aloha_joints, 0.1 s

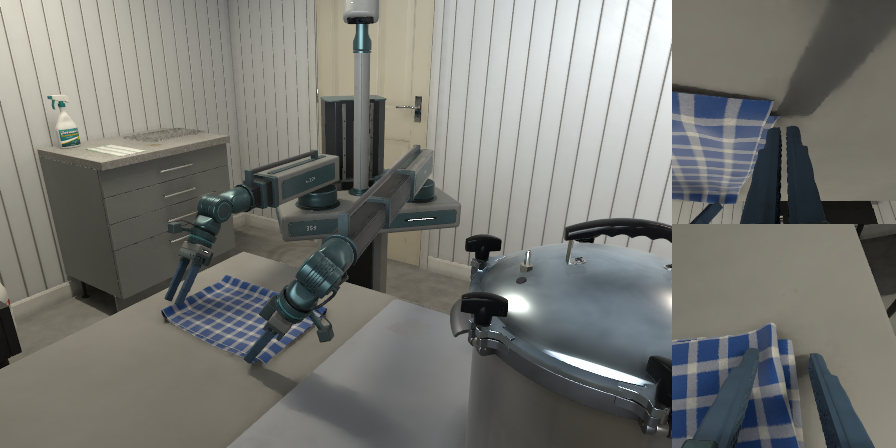R joints 45 20 21 0 -50 -165, 471 -590 33, 45 -45 -77, -82 -55 -16, 43. L joints -32 230 231 37 -85 -84, 725 -416 25, -24 -55 -80, 91 -40 0, 4. Torso joints 487. Camera 1536 -403 597, -92 18 -35, 20 98 -1
[-0.555, 0.230, 0.231, 0.640, -1.488, -1.458, 0.05, 0.784, 0.020, 0.021, 0.000, -0.877, -2.887, 0.54, 0.487]

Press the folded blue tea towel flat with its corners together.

[-0.555, 0.230, 0.232, 0.641, -1.488, -1.459, 0.09, 0.783, 0.020, 0.021, -0.001, -0.879, -2.886, 0.54, 0.487]
